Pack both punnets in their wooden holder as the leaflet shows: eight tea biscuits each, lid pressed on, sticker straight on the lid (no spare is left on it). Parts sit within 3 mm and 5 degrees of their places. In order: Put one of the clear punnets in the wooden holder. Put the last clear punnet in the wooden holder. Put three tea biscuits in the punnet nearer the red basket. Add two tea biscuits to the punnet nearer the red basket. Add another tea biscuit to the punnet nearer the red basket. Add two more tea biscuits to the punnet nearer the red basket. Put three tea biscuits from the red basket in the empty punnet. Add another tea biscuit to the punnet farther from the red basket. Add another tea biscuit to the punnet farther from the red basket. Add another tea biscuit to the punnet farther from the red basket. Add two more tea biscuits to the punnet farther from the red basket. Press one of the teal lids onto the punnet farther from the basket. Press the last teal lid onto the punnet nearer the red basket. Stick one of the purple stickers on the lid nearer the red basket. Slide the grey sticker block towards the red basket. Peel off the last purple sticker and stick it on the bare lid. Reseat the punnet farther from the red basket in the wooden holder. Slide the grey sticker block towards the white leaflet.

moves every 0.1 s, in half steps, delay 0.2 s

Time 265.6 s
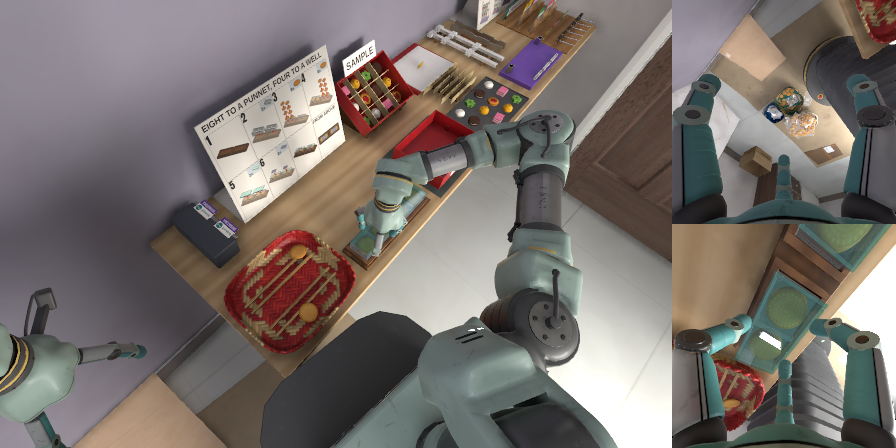C558 R535706370501600501576500435070t500451647i534521646m466521646e601624374 L416646272500600499578500562142t500582647i571459647m429459647e399603206

Rm504494499
Rt500507499m503495499
Ri497494499
Rt500506500i498495500m501496500
R502502501
R502504501
R503506499
R501508498
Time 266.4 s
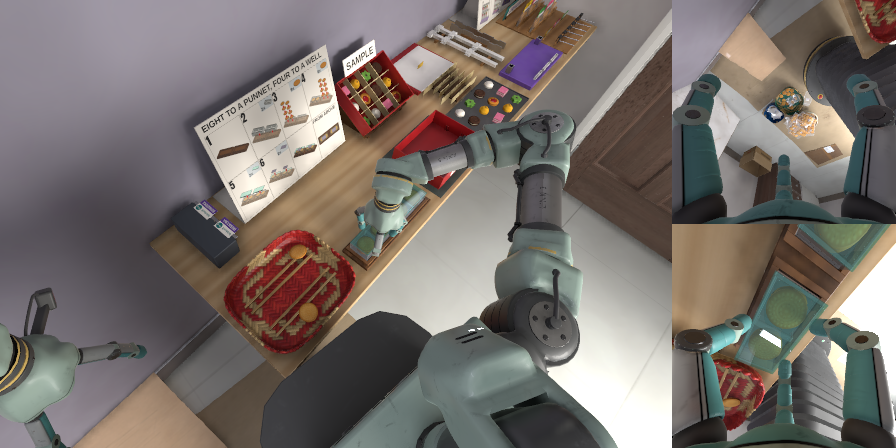C558 R535706370501600501576500435070t500451647i534521646m466521646e601624374 L416646272500600499578500562142t500582647i571459647m429459647e399603206

Ri498495499
R500506500
R500506500
hold
hold
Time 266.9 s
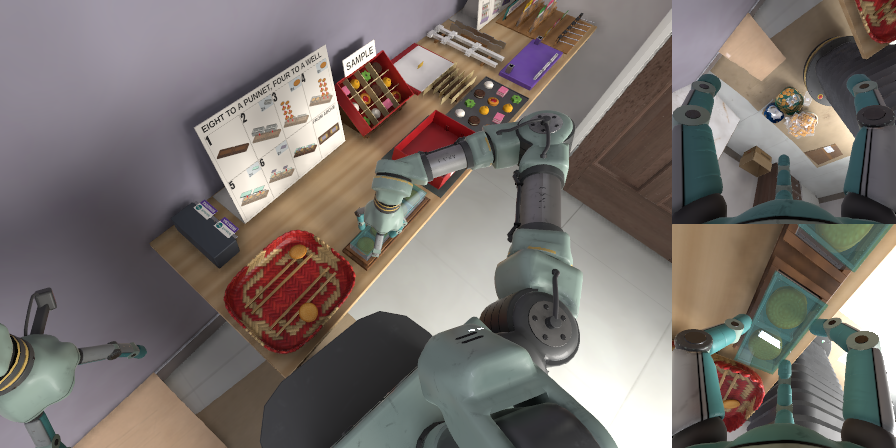C558 R535707370501600501576500435070t500451647i534521646m466521646e601625374 L416646272500600499578500562142t500582647i571459647m429459647e399603206

hold
Rt500503500i499498500m500498500
Rt500499500i499500500m500499500
Rt500498500i501501500m499501500
Rt500497500i503501500m497501500
Rt500496500i504501500m496501500
Rt500492500i512505500m488505500
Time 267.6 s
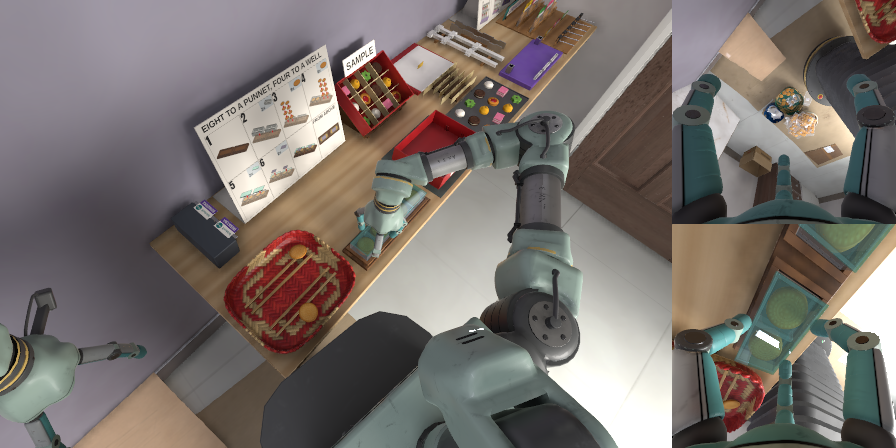C558 R535707370500600501576500435073t500450647i535523646m466523647e600625374 L416646272500600499578500562142t500582647i571459647m429459647e399603206

Rt500491500i518507500m482508500
Rt500495500i515506500m485507500
Rt500499500i506503500m493503500
Ri500500499m499500500
Ri499499500m502499500
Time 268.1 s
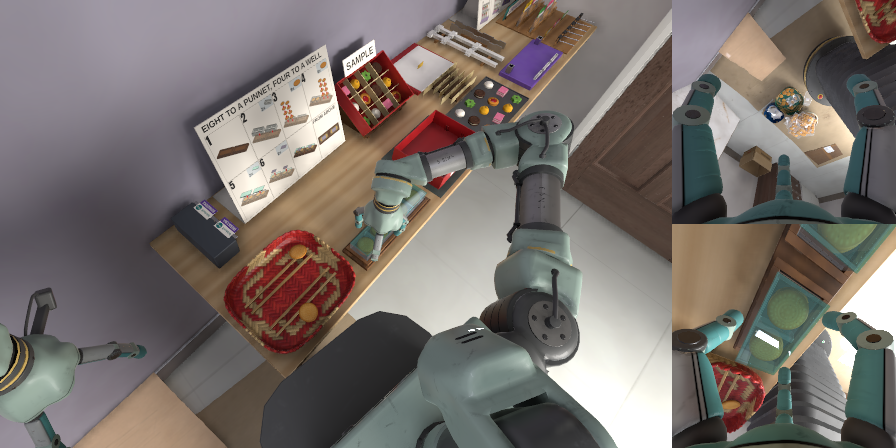C558 R535707371500600501576500435101t500441647i550529647m450529647e600625374 L416646272500600499578500562142t500582647i571459647m429459647e399603206

Ri499499500
Rm501499500
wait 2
R503494499
R501484498
R499464497
R494448498500498500500
R484448497500486500500
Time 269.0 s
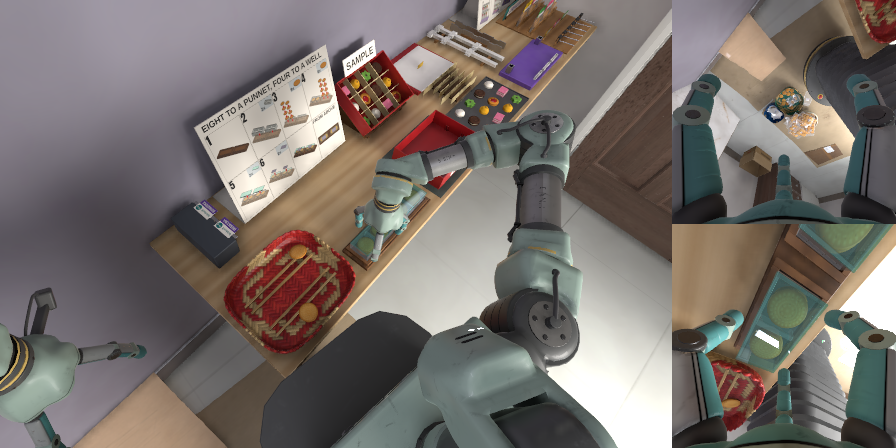C558 R535706371500600501576500435101t500442647i550529647m449529647e601624374 L416646272500600499578500562142t500582647i571459647m429459647e399603206

R476458496500474500500
R464468495500462500500
R458474495500454500500
R452476493500450500500e446468512
R449476494500448500500
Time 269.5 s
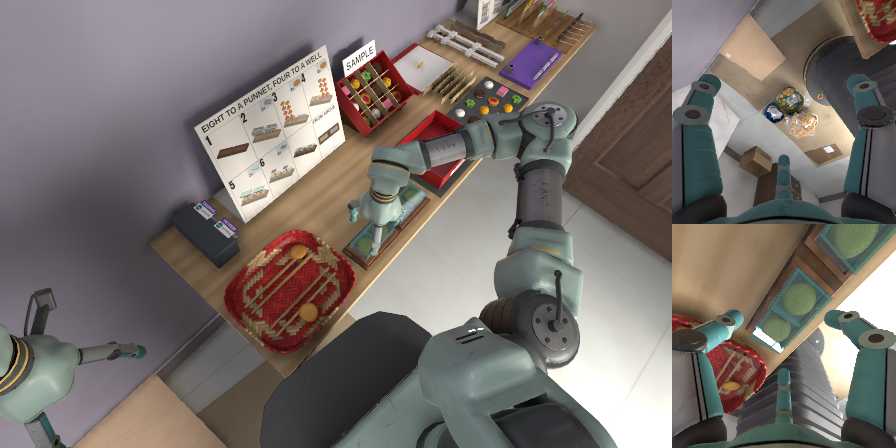C558 R531697370500600501584500446101t500442647i550529647m449529647e599620374 L416646272500600499578500562142t500582647i571459647m429459647e399603206

R446478493500448500500
R443478494500450500500t500504500i496498500m503498500
R437482494500450500500t500511500i490494500m510494500
R433484493500450500500t500511500i490494500
R439488495499450497500t500508500i491495500m510495500
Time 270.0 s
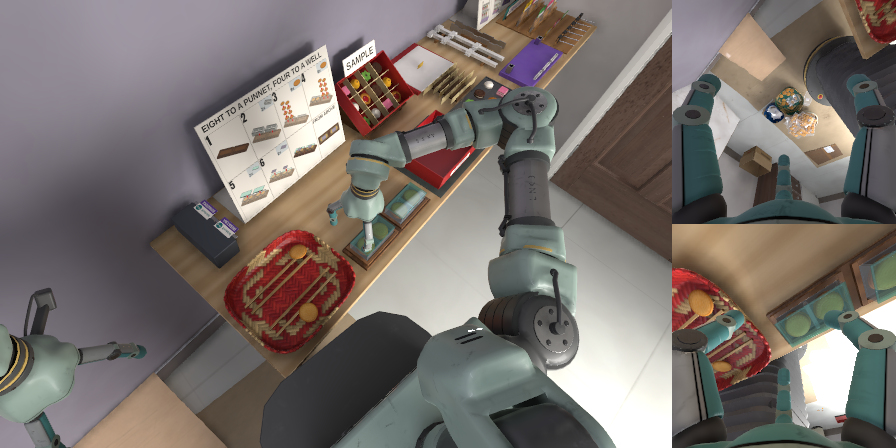C558 R518692369500600501598500482093t500446647i547527647m452527647e585614377 L416646272500600499578500562142t500582647i571459647m429459647e399603206

R447490496497450495500t500505500i496498500m504498500
R457494497499450491500t500504500i497498500m503498500
R461496496499450491500t500503499i495497499m505497499
R463498497499450489500t500501500i499500500m501500500
R461498498499450489500m501500500
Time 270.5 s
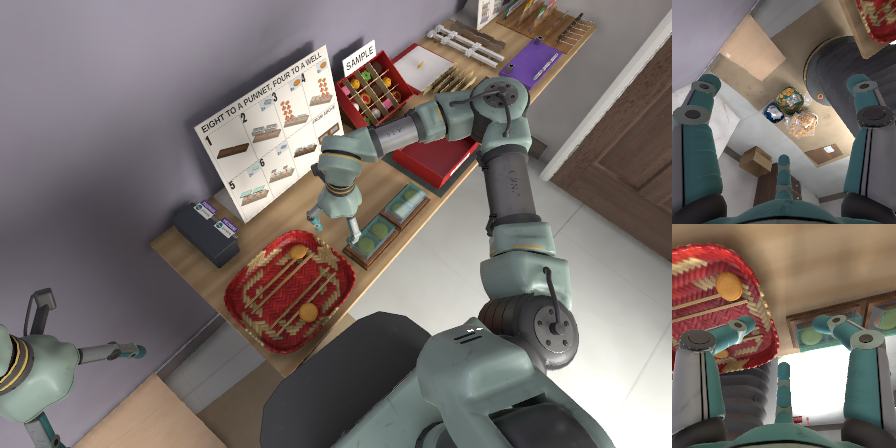C558 R508689369504600500599496517072t500456647i538522646m462522647e571610377 L416646272500600499578500562142t500582647i571459647m429459647e399603206

R459500497499450489500i501501500m499501500
R458500499499450489500i501500500
R456500499499450489500
R454500498499452489500
R453500497500452487500
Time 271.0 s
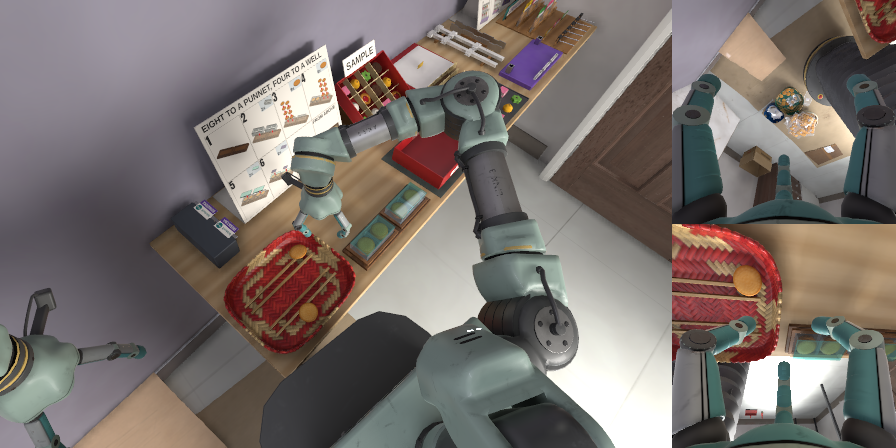C558 R499689369511599502587489549072t500456647i538522646m462522646e558607376 L416646272500600499578500562142t500582647i571459647m429459647e399603206

R453500497500450487500
R453500497499450489500
R454502498497452489500
R467502498498466493500
R484502499499480496500
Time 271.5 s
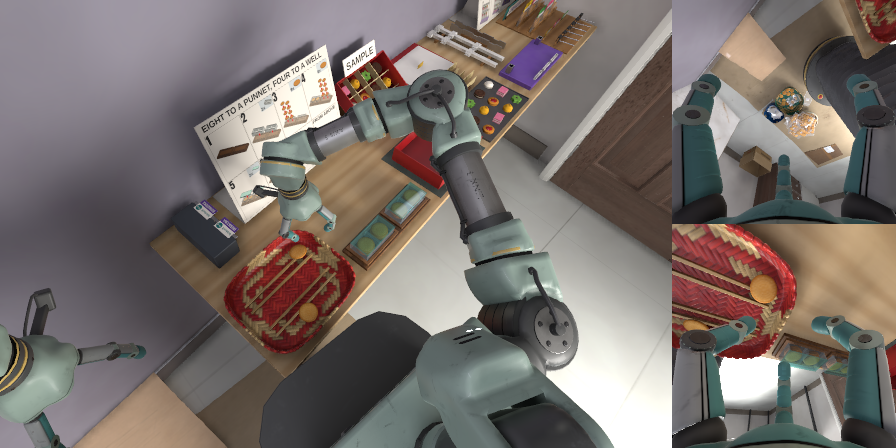C558 R489689369518598506564483575072t500456647i538522646m462522646e544605372 L416646272500600499578500562142t500582647i571459647m429459647e399603206

hold
hold
hold
hold
hold
hold
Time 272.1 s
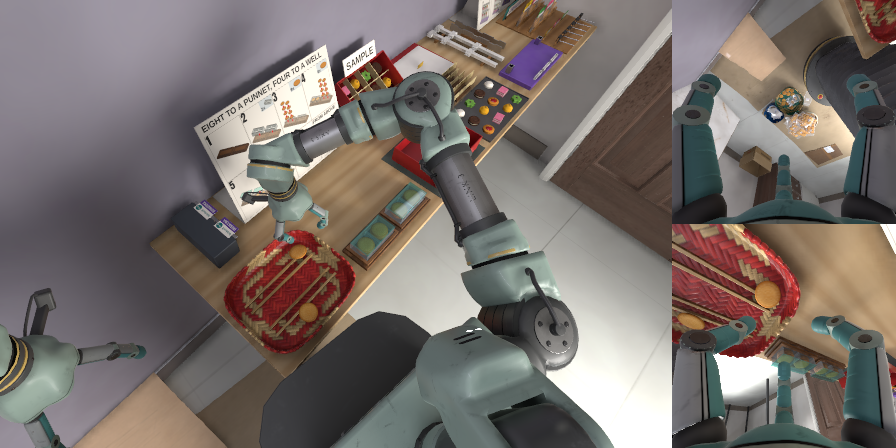C558 R487689369519598508557482580072t500456647i538522646m462522646e540605371 L416646272500600499578500562142t500582647i571459647m429459647e399603206

hold
R504502501
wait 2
R487502500499486497500
R473502500500470494500
R459502497499458489500
R454500498499452489500
R453500497499450489500
R453502497499450489500
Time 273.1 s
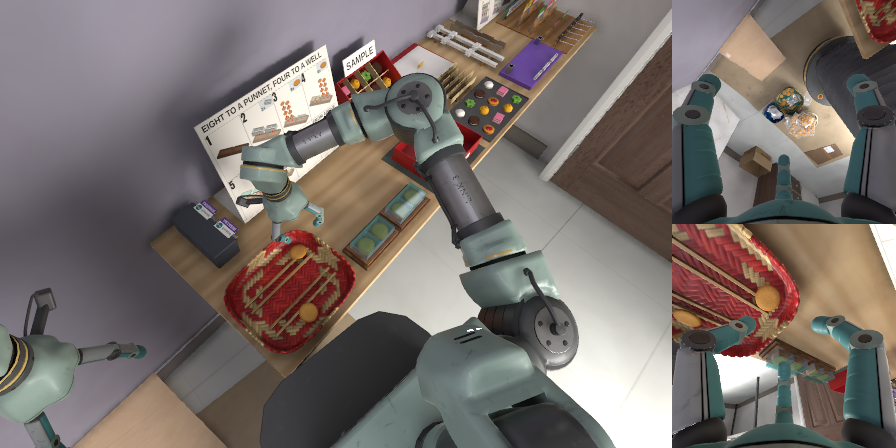C558 R484689369521597510547481586072t500456647i538522646m462522646e536605369 L416646272500600499578500562142t500582647i571459647m429459647e399603206

R453502497499450489500
R454502498499450489500
R456502499499450489500
R458502499499450489500
R462502500499450489500
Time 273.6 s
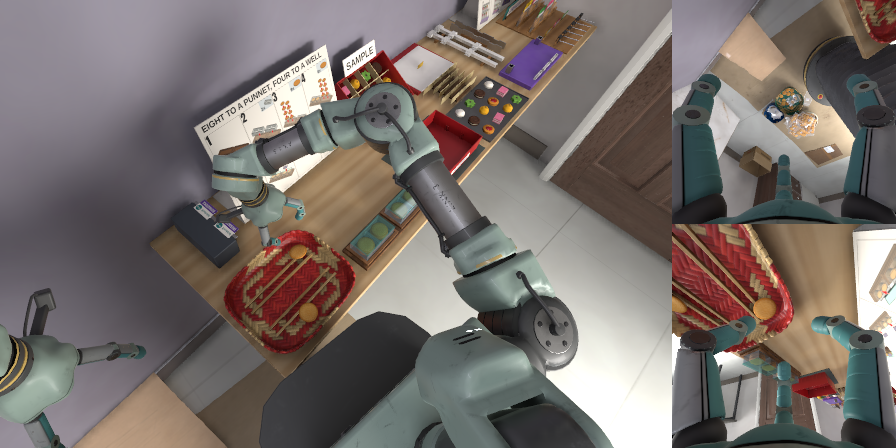C558 R473689369524595518510480597072t500456647i538522646m462522646e522604361 L416646272500600499578500562142t500582647i571459647m429459647e399603206

R464502501499452489500
R470502501499454489500
R474504502499458489500
R473506504500468494500
R468508507499478496500
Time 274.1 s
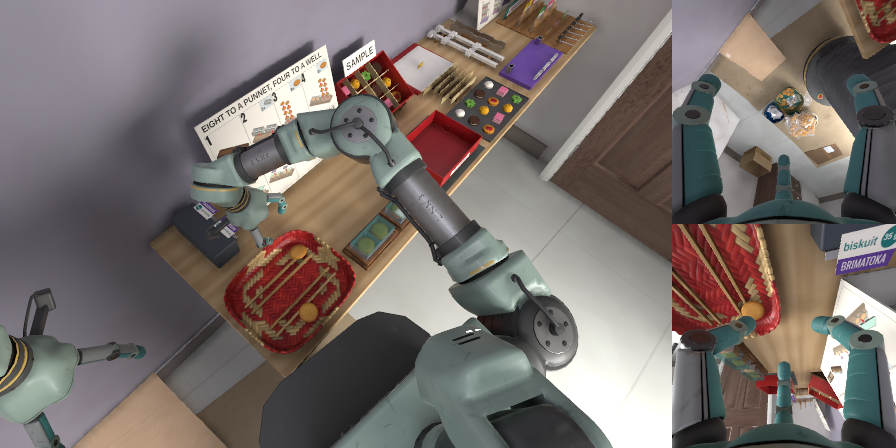C558 R465689369525594525476481595072t500456647i538522646m462522646e514605356 L416646272500600499578500562142t500582647i571459647m429459647e399603206

R463510511
R458514514
R456516519
R455520521
R459520525
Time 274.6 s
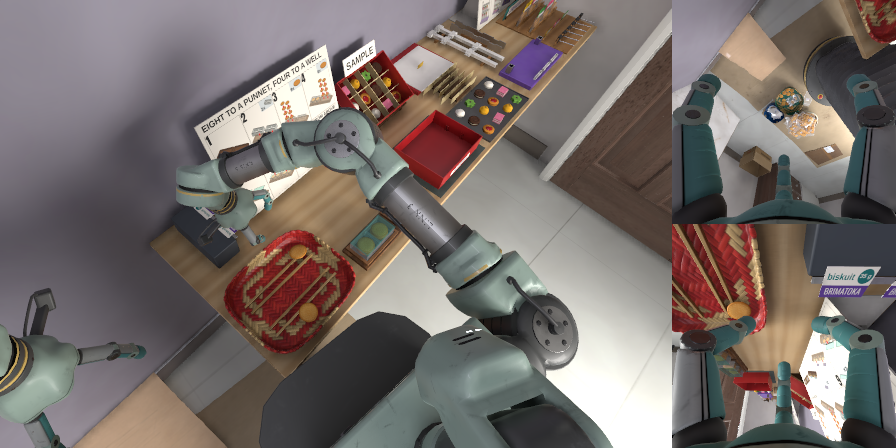C558 R457691371524593527464482592072t500456647i538522646m462522646e507609351 L416646272500600499578500562142t500582647i571459647m429459647e399603206

R460522525e461562471
R462522528e460568466
R464522528e458576461
R469520524
R477516518
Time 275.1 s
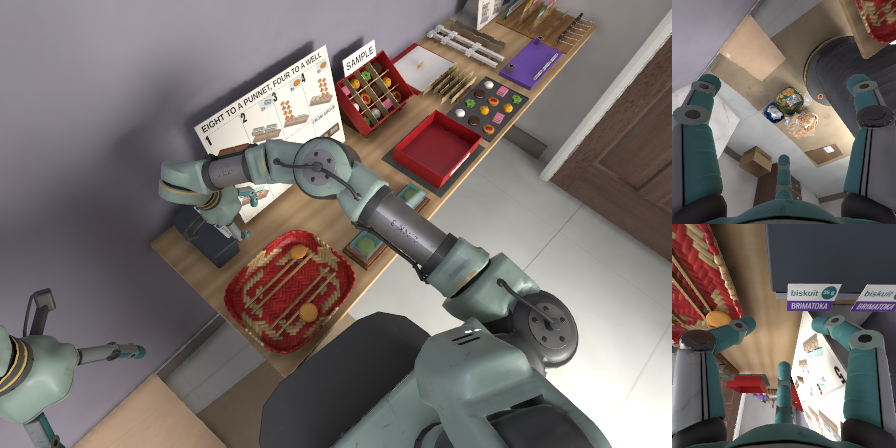C558 R449694376524593527464483592072t500456647i538522646m462522646e501618347 L416646272500600499578500562142t500582647i571459647m429459647e399603206

hold
hold
hold
R504502499
hold
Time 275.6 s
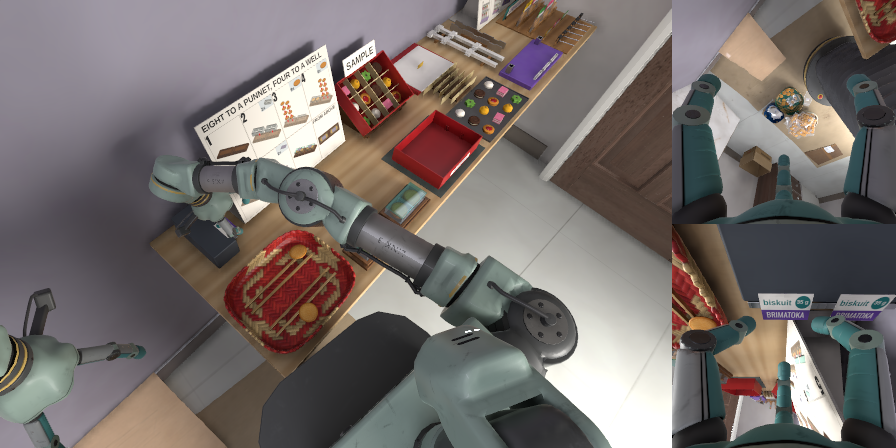C558 R444697379524593527464482592072t500456647i538522646m462522646e496627341 L416646272500600499578500562142t500582647i571459647m429459647e399603206

hold
hold
R507504498
R506508500
R506512500500502500500
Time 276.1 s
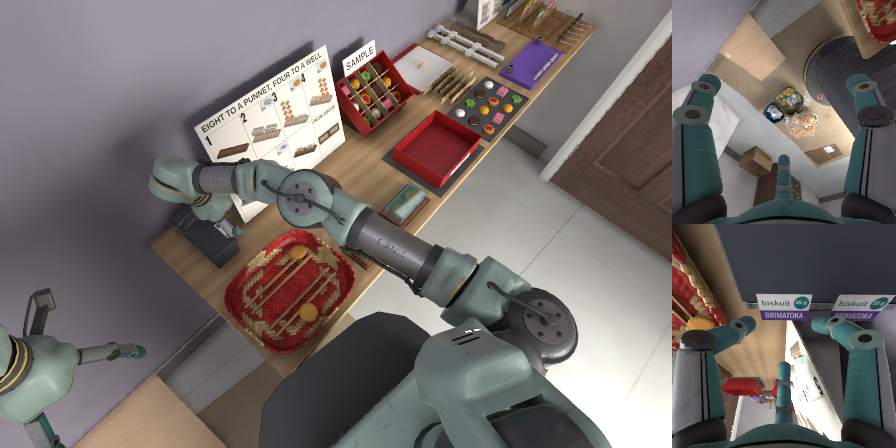C558 R444697380524593528464482592072t500456647i538522646m462522646e496627341 L416646272500600499578500562142t500582647i571459647m429459647e399603206

R506514500
R507514498
R507512498
R507510498
hold
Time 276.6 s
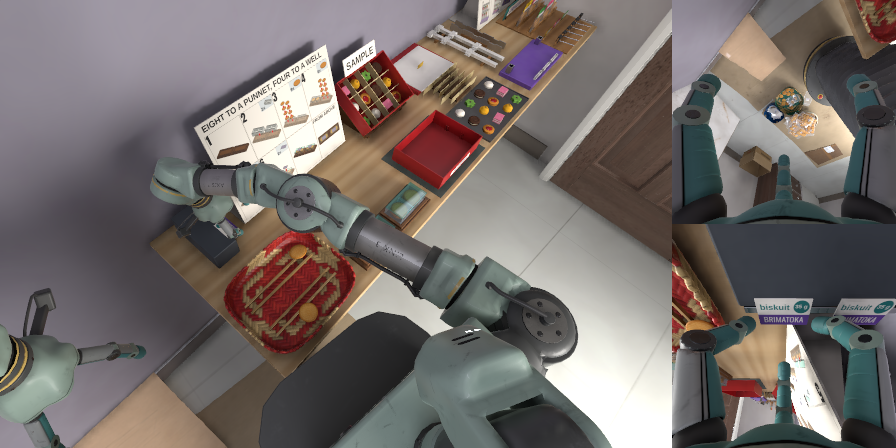C558 R444699380525593527465482592072t500456647i538522646m462522646e495629340 L416646272500600499578500562142t500582647i571459647m429459647e399603206

hold
hold
R505500497
hold
hold
Rt500505499i496498500m503498500
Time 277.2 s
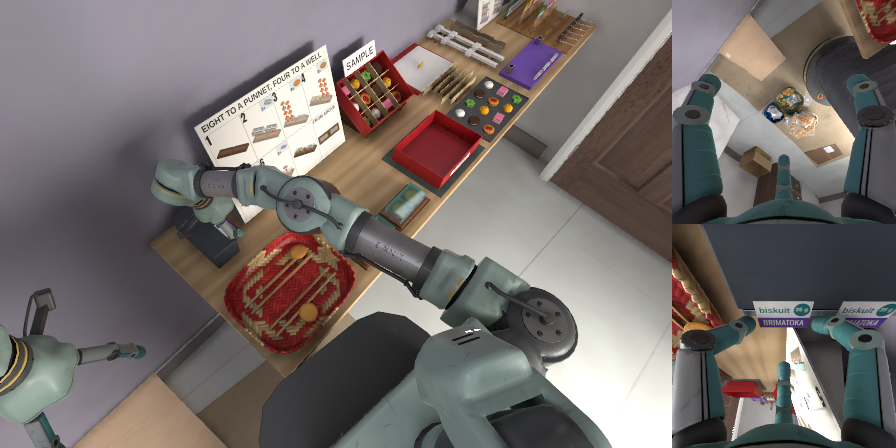C558 R444700380525593527465482592072t500456647i538522646m462522646e495630340 L416646272500600499578500562142t500582647i571459647m429459647e399603206

Rm504497500
Rt500505500i496498500
Rt500504500i496498500m504498500
Rm503498500
Rt500505499i494496499m506497499
Rt500505499i494496499m506497499
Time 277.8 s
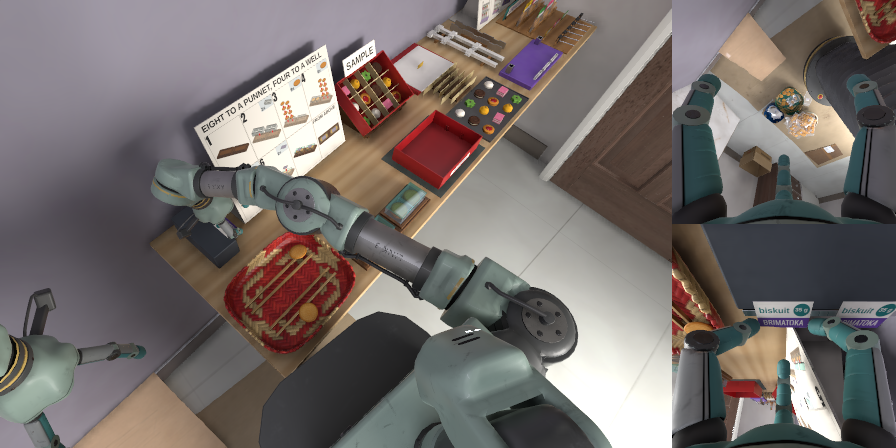C558 R444700380525593527465482592062t500461647i534519646m466519646e495631339 L416646272500600499578500562142t500582647i571459647m429459647e399603206

Ri494497499m505497499
R505502497i497498500
Ri498499500
R508502496i499500500m499500500
Rt500499501i501500500m498501501
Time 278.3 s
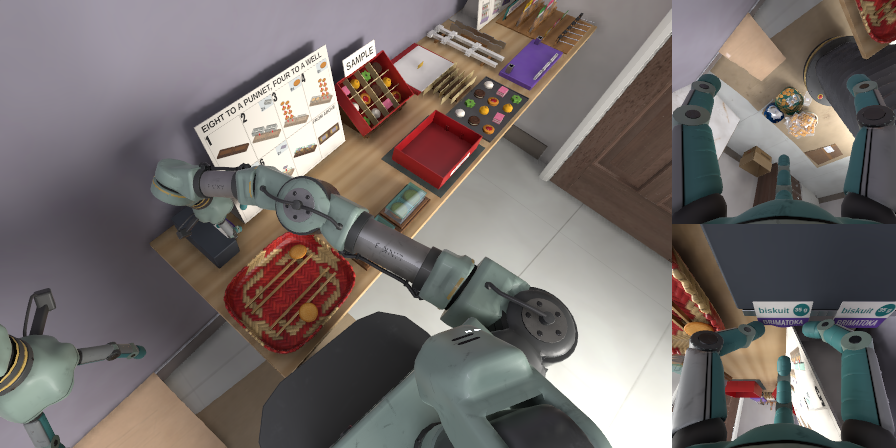C558 R444700380525593527465482592048t500467646i528516646m473516645e495631339 L416646272500600499578500562142t500582647i571459647m429459647e399603206

Ri501500500
Ri501500500
Rt500499500i501500500m499501500
hold
Rm499501500
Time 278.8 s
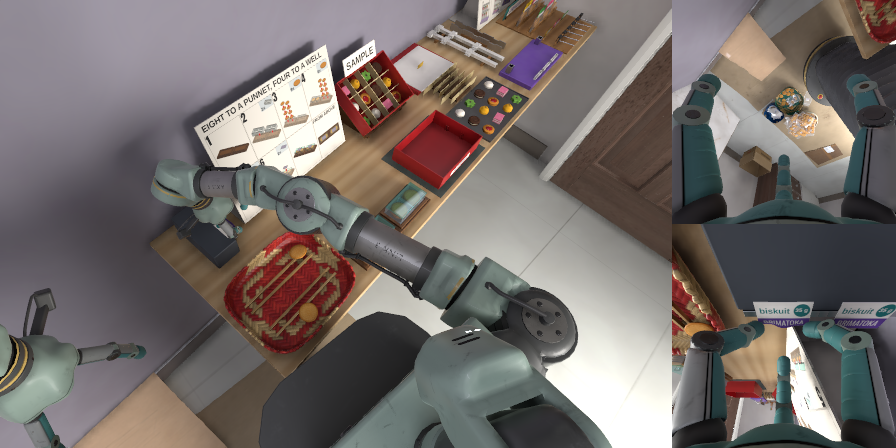C558 R444700380525593527465482592051t500466646i528517646m471516646e495630340 L416646272500600499578500562142t500582647i571459647m429459647e399603206

hold
hold
R508502496
R509502497
hold
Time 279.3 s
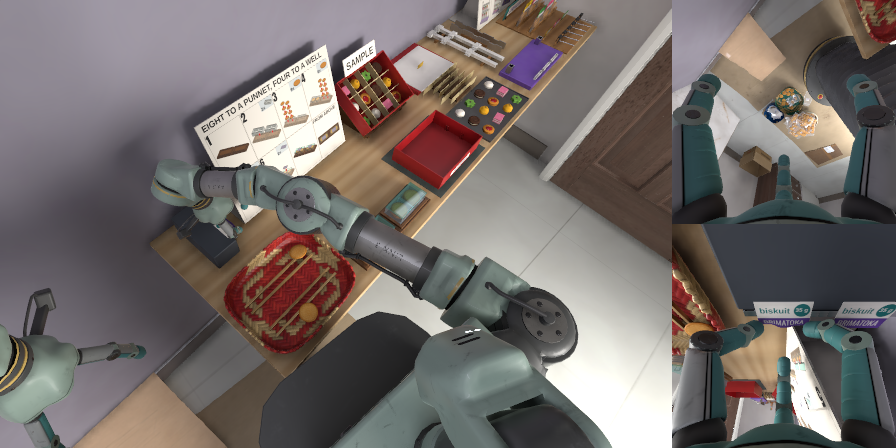C558 R444700380525593527465482592052t500465646i529517646m470517646e495630340 L416646272500600499578500562142t500582647i571459647m429459647e399603206

hold
hold
hold
R506492496
R504486495499500502500
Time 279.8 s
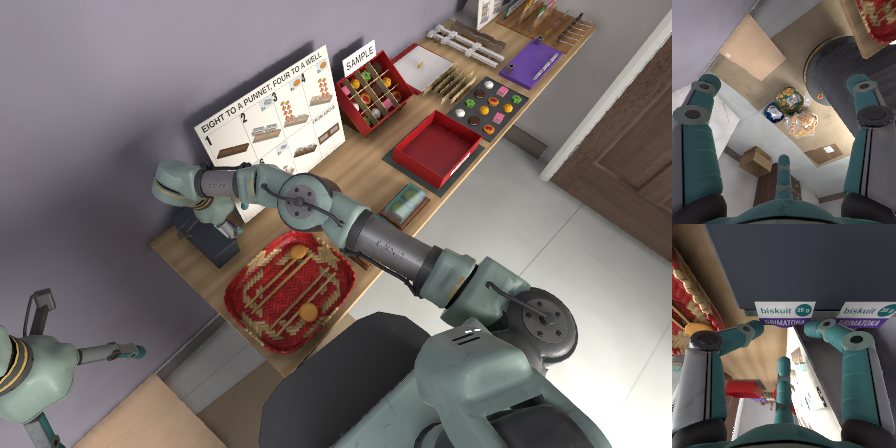C558 R444700380524593527465482592053t500465646i530518646m470517646e495630340 L416646272500600499578500562142t500582647i571459647m429459647e399603206

R499478489494500506500
R496478486488500513500i501499500m499500500
R493484483479500519500t500495501i505502501m495503501
R492492480473500525500t500487501i512506501m488507501
R490498480468500528500t500482500i516509500m484509500
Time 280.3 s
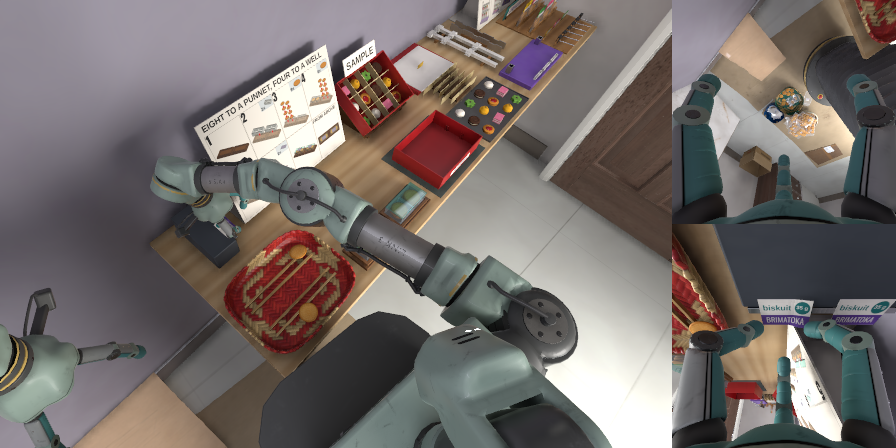C558 R443698379522594525465484592053t500465646i529518646m470517646e497627342 L416646272500600499578500562142t500582647i571459647m429459647e399603206

R490500480466500529500t500485500i514507500
R488500479465500531500
R488502479465500531500t500497500i504502500
R489502482467500531500
R492504485470500528500
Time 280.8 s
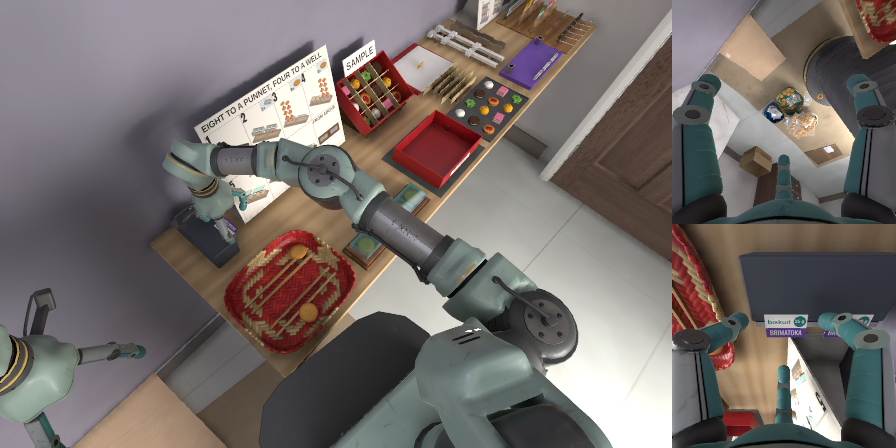C558 R440697374505600505467497594090t500447647i546526647m455526647e504625351 L416646272500600499578500562142t500582647i571459647m429459647e399603206

R495508488479500520500
R495510490486500512500
R497514491
R497518491
R499518491
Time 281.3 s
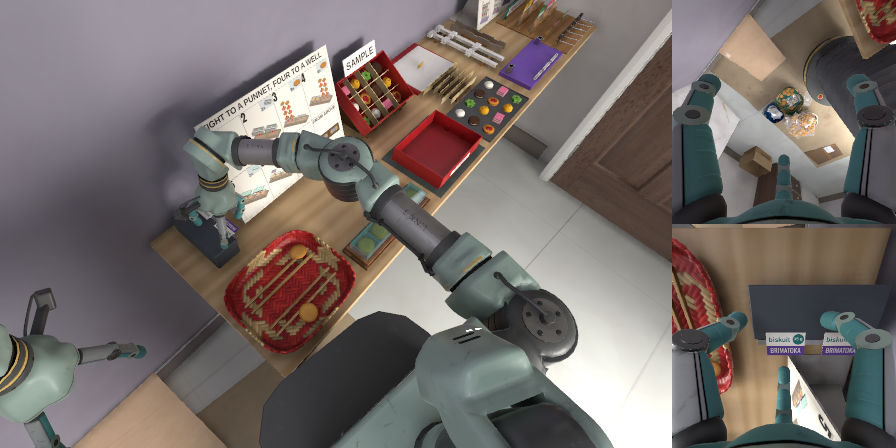C558 R437698371488598486466509594092t500446647i547527647m454527646e511629357 L416646272500600499578500562142t500582647i571459647m429459647e399603206

R501518492
hold
R503508497
hold
hold
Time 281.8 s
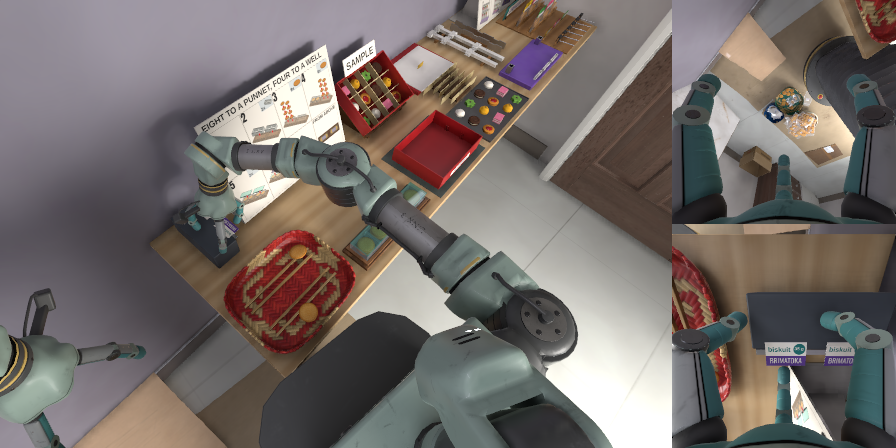C558 R436701370488598485467510594092t500446647i547527647m454527646e510631357 L416646272500600499578500562142t500582647i571459647m429459647e399603206

hold
hold
hold
R503500499
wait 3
R501502498
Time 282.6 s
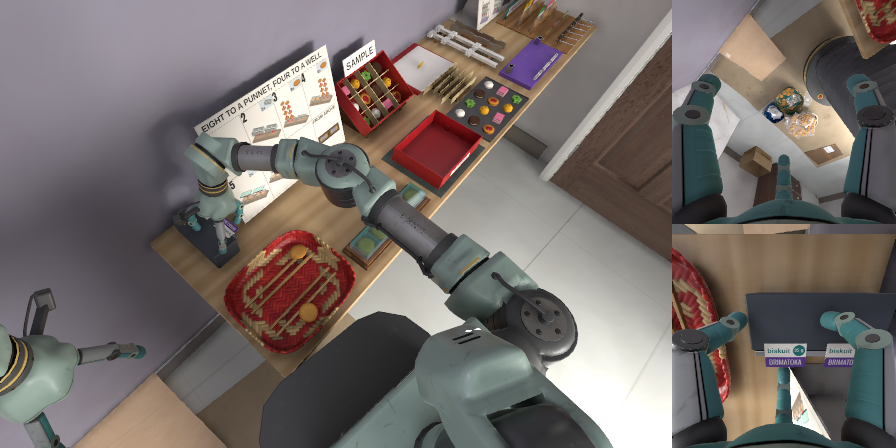C558 R436701370488598485466510594092t500446647i547527647m454527646e510631356 L416646272500600499578500562142t500582647i571459647m429459647e399603206

R499500496
R496500494503500499500
R496496492506500496500
R497494491508500494500
R497494491508500494500
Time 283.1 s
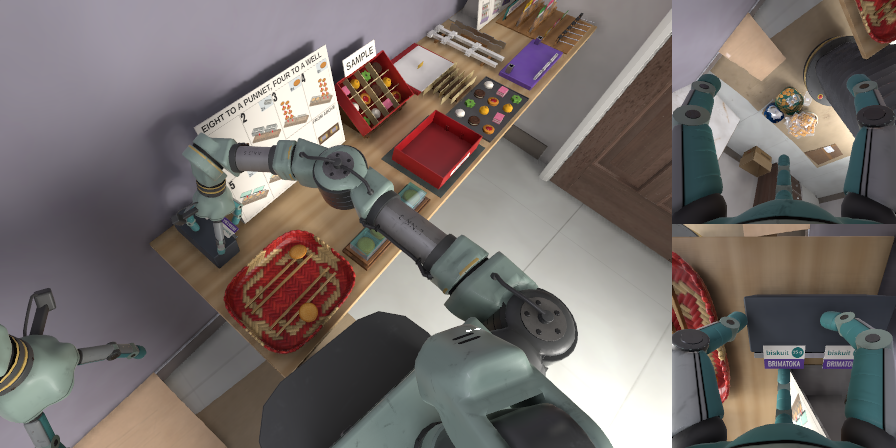C558 R435701369488598486467509594092t500446647i547527647m454527646e509631355 L416646272500600499578500562142t500582647i571459647m429459647e399603206

R497494489509500492500
R497496491511500491500
R497496491511500491500
R495496488511500491500
R495496488511500491500
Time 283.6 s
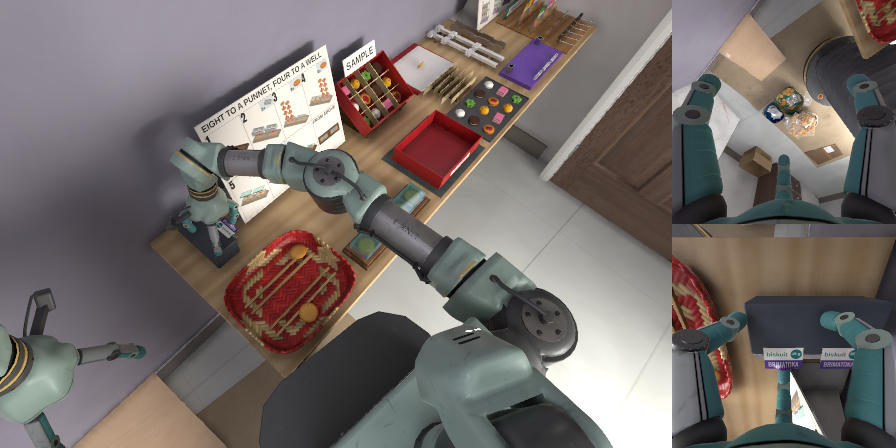C558 R433700368494600493467505594092t500446647i547527647m453527646e504629350 L416646272500600499578500562142t500582647i571459647m429459647e399603206

R495498488511500491500
hold
R502500494506500496500
hold
hold
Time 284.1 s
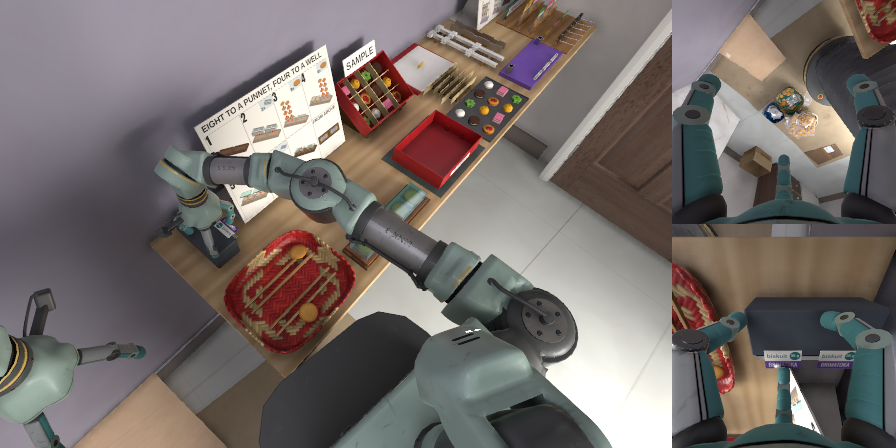C558 R432699367499600499467501594092t500446647i547527647m453527646e499629346 L416646272500600499578500562142t500582647i571459647m429459647e399603206

hold
hold
hold
hold
R507502498
hold
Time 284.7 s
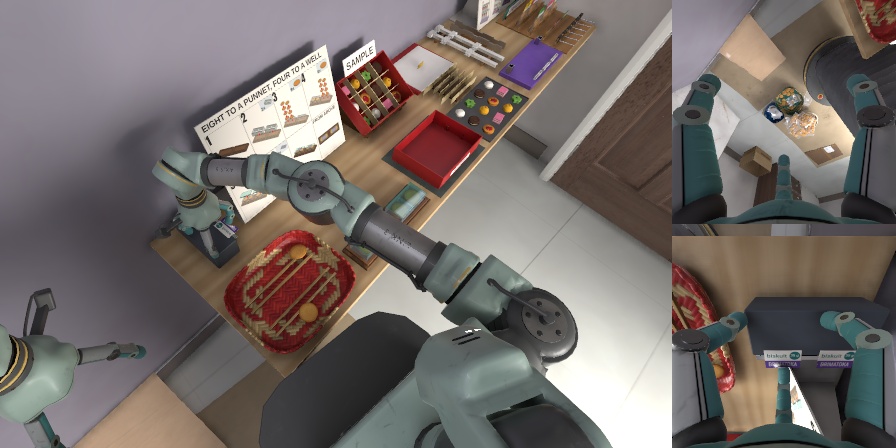C558 R432699367500600500467500594092t500446647i547527647m453527646e499629345 L416646272500600499578500562142t500582647i571459647m429459647e399603206

hold
R507500498
hold
hold
hold
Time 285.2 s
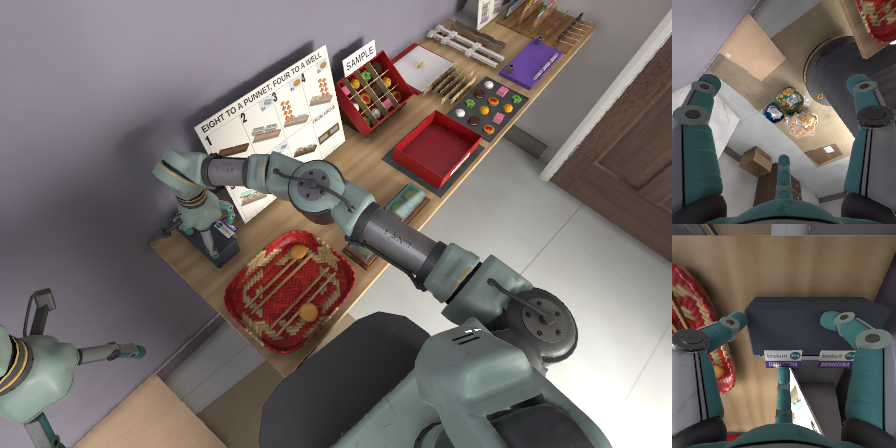C558 R432699367500600500467500594092t500446647i547527647m453527646e499629345 L416646272500600499578500562142t500582647i571459647m429459647e399603206

R509500499t500501500i498499500m503499500
R512502502t500505500i493496500m507496500
R513502504t500509499i488493499m512493499
R513502504t500509499i489494499m511493499
R513500506t500513499i486492498m514492498
R513500506t500510499
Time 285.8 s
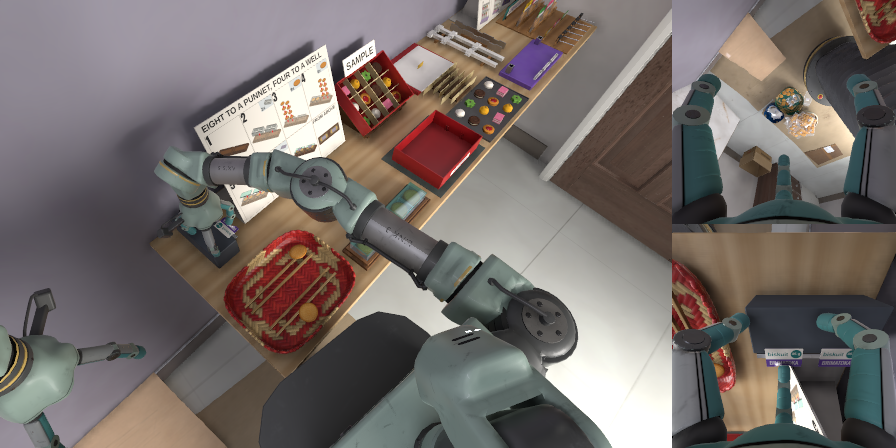C558 R433700367500600500467500594076t500452646i539522646m461523646e500628347 L416646272500600499578500562142t500582647i571459647m429459647e399603206

R513500506t500512498i488494497m512493497
R513502506t500501501i503502502m497502502
R513502506i506503502
R513502506t500499501i504502502m496502502
R513500506t500503500i496497500m504497500
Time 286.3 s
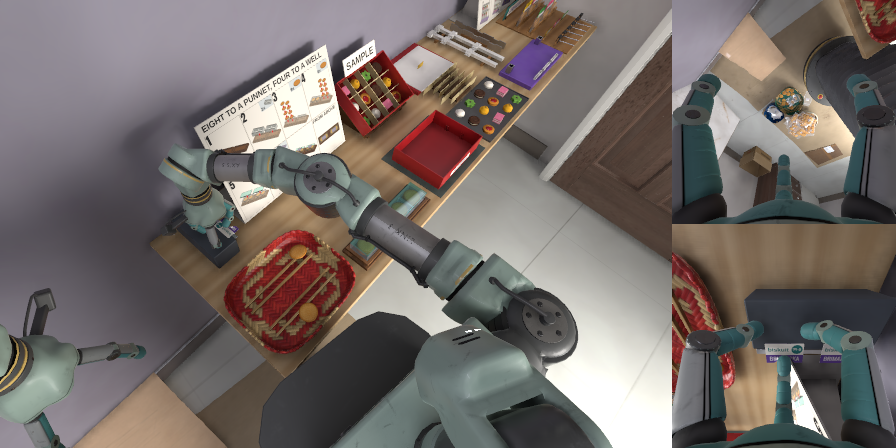C558 R434699369500600500467500594047t500466645i526515644m474515644e502628348 L416646272500600499578500562142t500582647i571459647m429459647e399603206

R513500506t500507498i489494497m510494497
R513500506t500507498i488493497m512493497
R512500508t500506499
R511500506t500507499i491495498m509495498
R511500506i496498499m505498499
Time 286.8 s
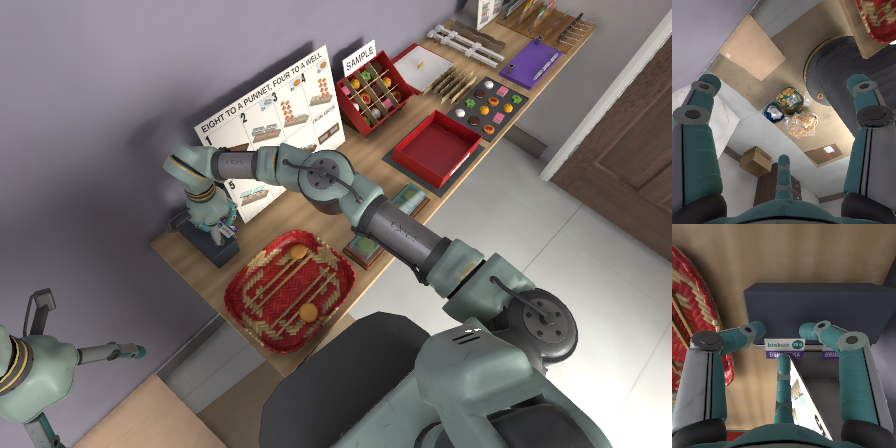C558 R436699370500600500467500594037t500470645i521512644m478513644e503628350 L416646272500600499578500562142t500582647i571459647m429459647e399603206

R513502506t500507499i493496498m507496498
R513502506t500504500i497498500m504498500
R513502506t500505499i494497498m506497498
R511500506t500503500i498499500m503498500
R511500506t500505499i495497499m505497499
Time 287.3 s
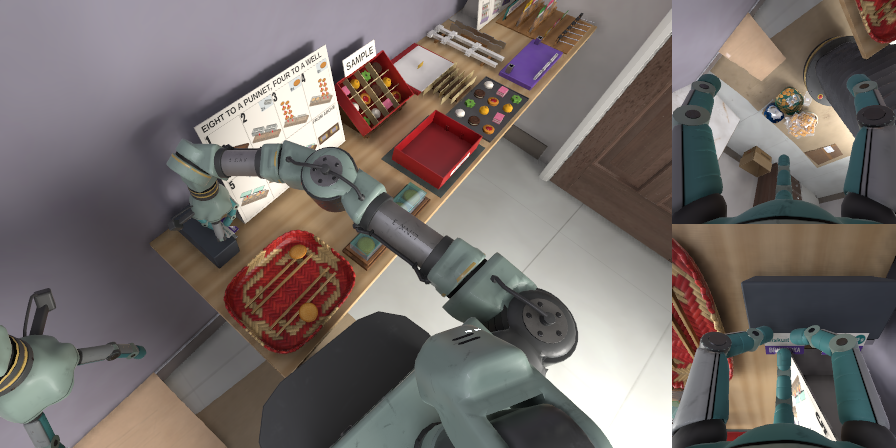C558 R437700372500600500467500594019t500478644i513508643m486508643e505627351 L416646272500600499578500562142t500582647i571459647m429459647e399603206

R509500505t500502500i498499500m502499500
R509502505t500504499i495497499m504497499
R510502503t500505499i495497498m505497498
hold
R506500500t500504500i496498499m504498499
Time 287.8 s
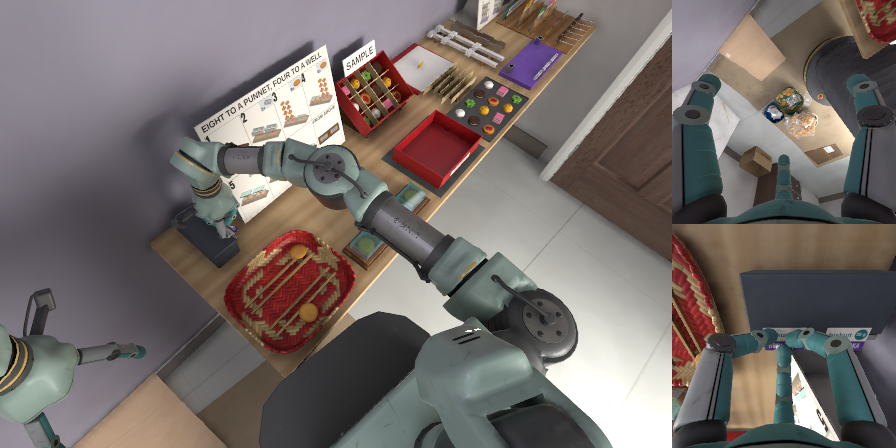C558 R438699373500600500467500594008t500484643i508505642m491505642e505627352 L416646272500600499578500562142t500582647i571459647m429459647e399603206

Rt500503500i496498499m504498499
Rt500495504i508505505m492505505
Rt500495503i505504504m496503504
Rt500495503i508505504m493505504
Rt500494501i508505502m493505502
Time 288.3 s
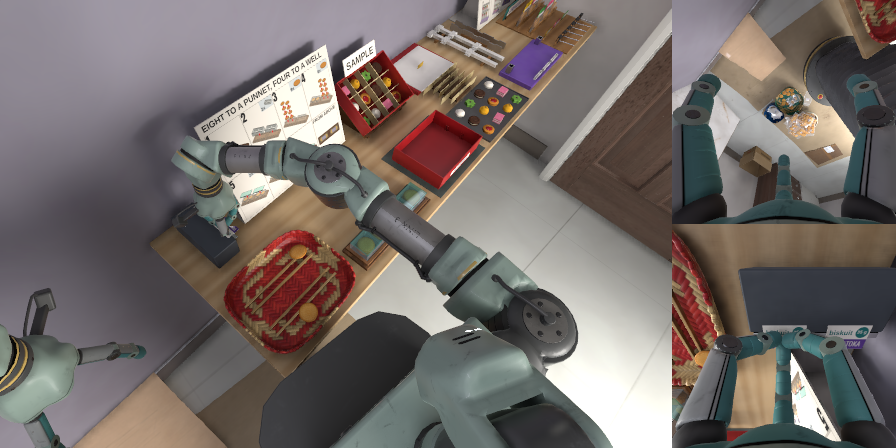C558 R439699374500600500467500594003t500488643i507503642m492504642e506627352 L416646272500600499578500562142t500582647i571459647m429459647e399603206

Rm494504501
hold
hold
R505502497499500502500
R505502497497500503500
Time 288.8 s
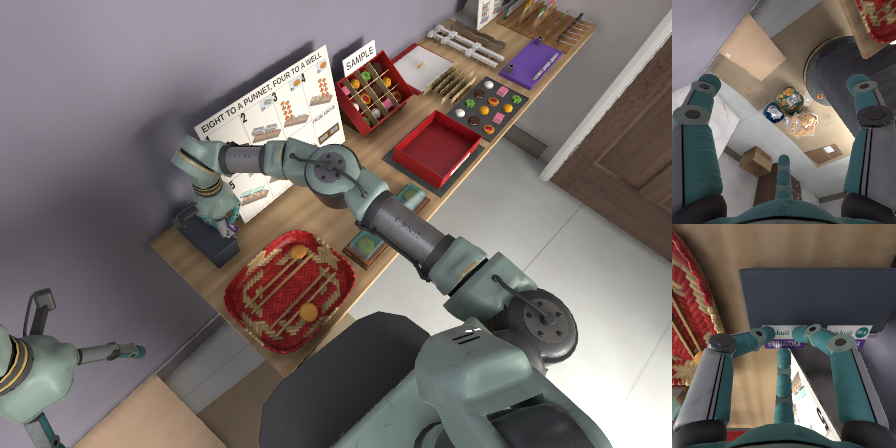C558 R439699374500600500467500594025t500479646i518510646m482510647e506627352 L416646272500600499578500562142t500582647i571459647m429459647e399603206

R504502499494500506500
R504504499491500510500
R506506502488500511500
R508506502
R508504502t500504500i497498500m503498500
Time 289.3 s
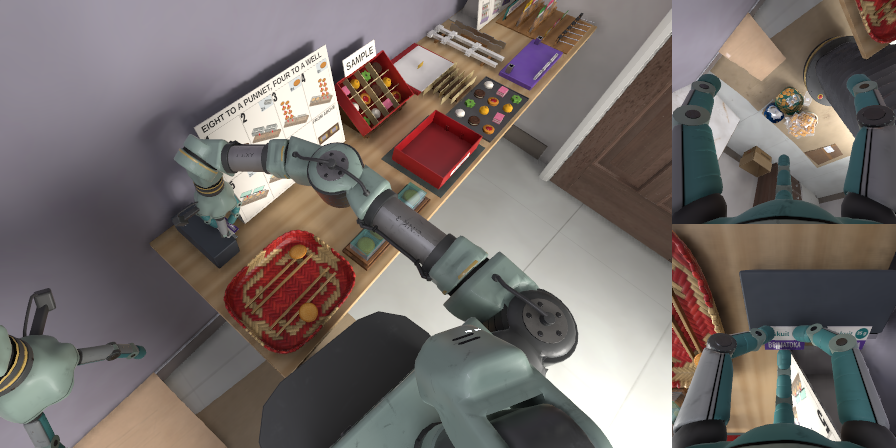C558 R439700373497600497467502594026t500479646i518510646m482511647e507628354 L416646272500600499578500562142t500582647i571459647m429459647e399603206

R508502502i496498500m504497500
R508502502t500504500m504497500
Rt500504500i496498500m505497500
Rt500504500i496498500m505497500
Rt500504500i496498500m505497500
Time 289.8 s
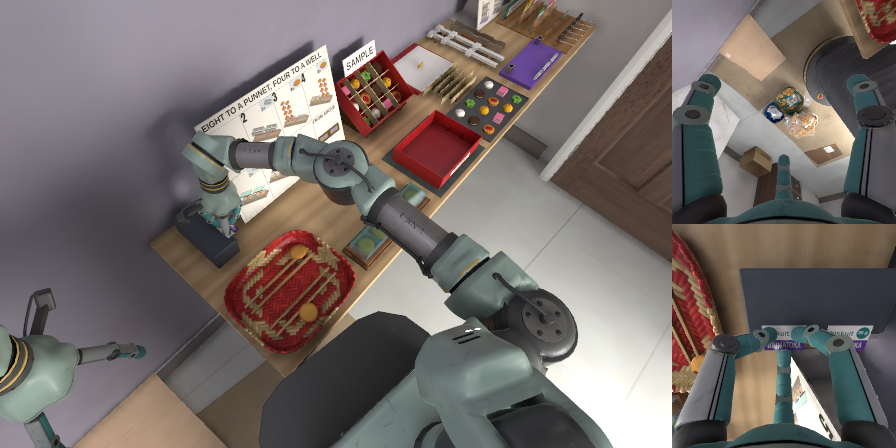C558 R439700374494600493467505594019t500483646i515509646m485509647e509629356 L416646272500600499578500562142t500582647i571459647m429459647e399603206

Rt500504500i496498500m505497500
Rt500504500i496497500m505497499
Rt500504500i496497500m506497499
Rt500499500i495497500m501500499
Rt500499500i495497500
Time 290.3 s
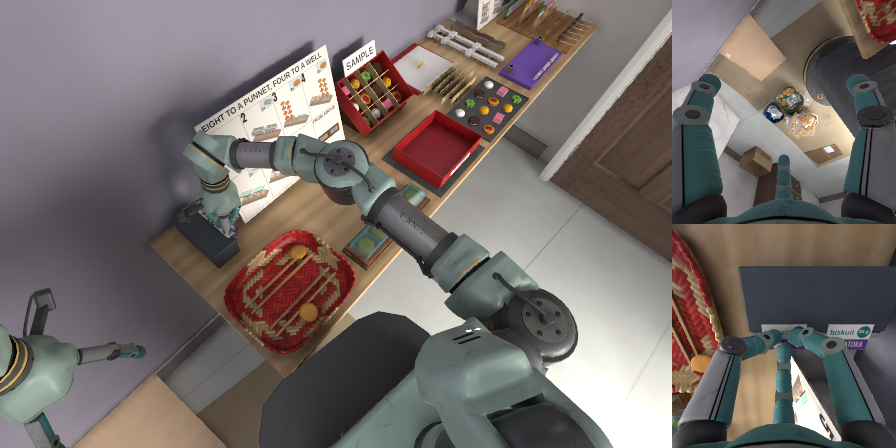C558 R439700374494600493467505594006t500489647i510506647m490505648e509629356 L416646272500600499578500562142t500582647i571459647m429459647e399603206

Rt500501499i498499499m503498498
R505502497t500506498i495497496m509495496
R508502501t500510496i490495493m515492492
Rt500509496i489495493m515492492
R506500500t500509496i488494493m515491491
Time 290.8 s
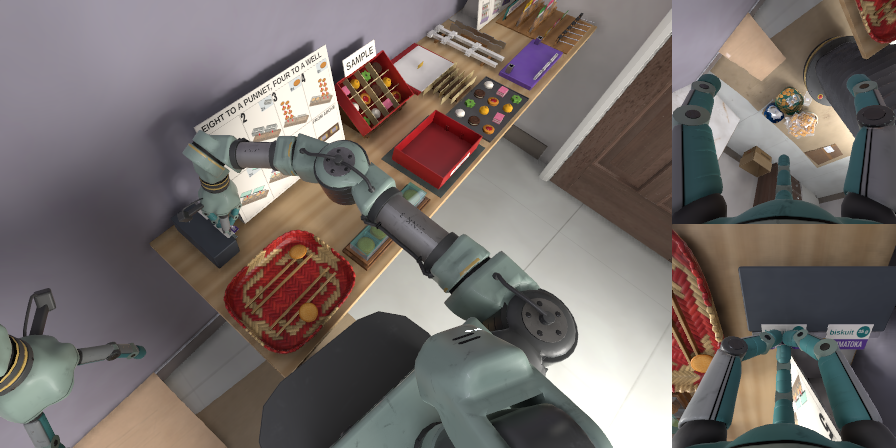C558 R439700375494600493467504594002t500491646i506503646m491505647e509629356 L416646272500600499578500562142t500582647i571459647m429459647e399603206

Rt500508495i488493492m515491490
R504500499t500505497i492496495m511494494
hold
hold
hold
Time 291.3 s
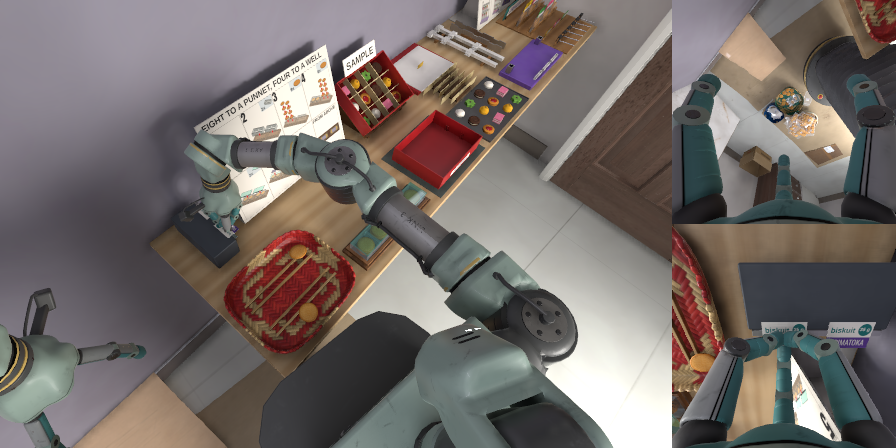C558 R440700375494600493467505594000t500492645i506503646m492504647e510629356 L416646272500600499578500562142t500582647i571459647m429459647e399603206

hold
hold
hold
R503500499
hold
hold
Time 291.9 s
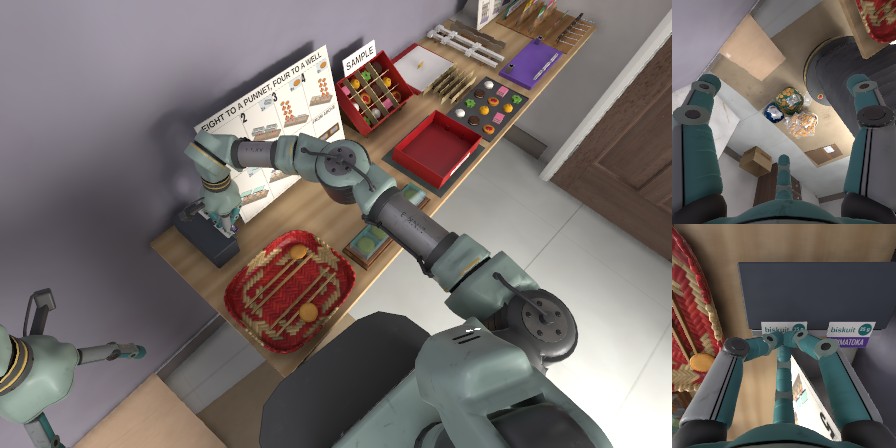C558 R440700375494600493467505594000t500492645i506503646m492504647e510629356 L416646272500600499578500562142t500582647i571459647m429459647e399603206

Rt500506497m512494493
Rt500507496i490495494m513493492
Rt500508496i489494493m514492491
R504498499t500509495i488494492m515492490
R503496497m515492491
R503494497
R503492497
R503490497
